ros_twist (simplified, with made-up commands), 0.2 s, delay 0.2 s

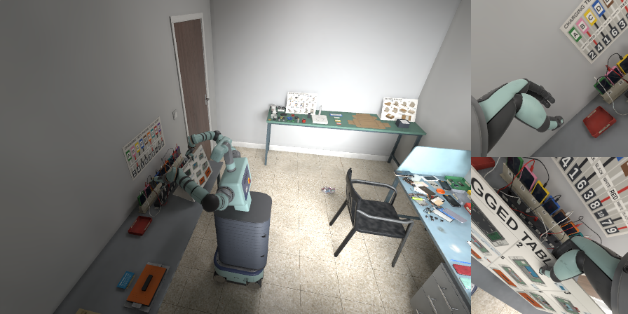R 444 -196 1068, -35 -5 -94, 94 -9 -34, 0, tips 13 32 104, 18 41 105, 4 43 104. L 466 306 1204, 35 0 -94, -94 0 -35, 28, tips 13 -19 104, 18 -60 105, 4 -60 105. Base. Camera -239 1272 2147, 18 -81 -55, -98 -21 -1

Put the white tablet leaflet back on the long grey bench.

right_twist: {linear: {x: 0.062, y: -0.004, z: -0.057}, angular: {x: 0.00, y: 0.00, z: 0.00}}
right_gripper: {position: 0.000}
right_thumb: {thumb_x: 0.000, thumb_y: 0.000, thumb_z: 0.000}
right_index: {index_x: 0.000, index_y: 0.000, index_z: 0.000}
right_middle: {middle_x: 0.000, middle_y: 0.000, middle_z: 0.000}
left_twist: {linear: {x: 0.000, y: 0.000, z: 0.000}, angular: {x: 0.00, y: 0.00, z: 0.00}}
left_gripper: {position: 0.028}
left_thumb: {thumb_x: 0.000, thumb_y: 0.000, thumb_z: 0.000}
left_index: {index_x: 0.000, index_y: 0.000, index_z: 0.000}
left_middle: {middle_x: 0.000, middle_y: 0.000, middle_z: 0.000}
cmd_vel: {linear: {x: 0.000, y: 0.000}, angular: {z: 0.00}}
